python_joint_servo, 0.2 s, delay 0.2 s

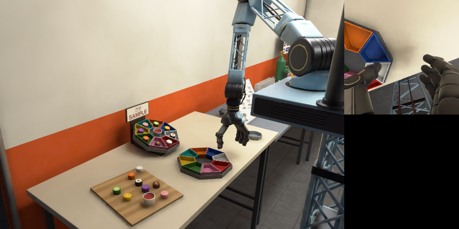R joints 35 57 17 139 48 -21 44, 406 -116 85, -1 -2 -100, -42 -91 3, 105, tips 0 -65 176, 30 63 178, 0 63 178, -30 63 178. Torso joints 751. Camera -190 1100 717, 59 -73 -34, -77 -64 1
arm.servo_j([0.608, 1.003, 0.293, 2.418, 0.830, -0.374, 0.766])
arm.gripper.move(0.105)
arm.move_thumb(0.000, -0.065, 0.176)
arm.move_index(0.030, 0.063, 0.178)
arm.move_middle(0.000, 0.063, 0.178)
arm.move_ring(-0.030, 0.063, 0.178)
torso.move(0.751)

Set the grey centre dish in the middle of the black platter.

arm.servo_j([0.632, 0.958, 0.133, 2.354, 0.659, -0.223, 0.521])
arm.gripper.move(0.106)
arm.move_thumb(0.000, -0.066, 0.176)
